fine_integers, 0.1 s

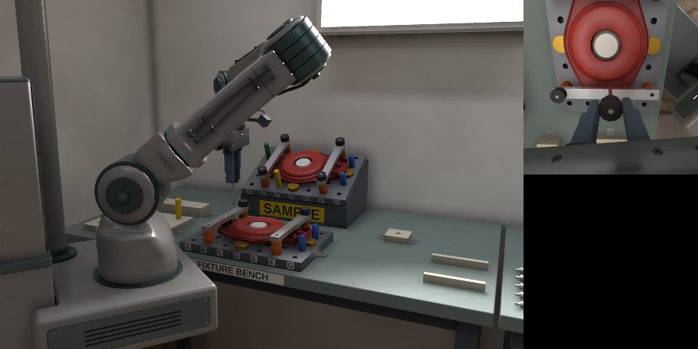R 357 234 173, 0 1 -100, -72 -69 -1, 27. Base. Camera -141 -925 455, 44 87 -22, 90 -45 0
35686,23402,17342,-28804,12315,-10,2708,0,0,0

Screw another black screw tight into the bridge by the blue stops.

36880,17509,17205,-30237,8482,-17,0,-17,7,0
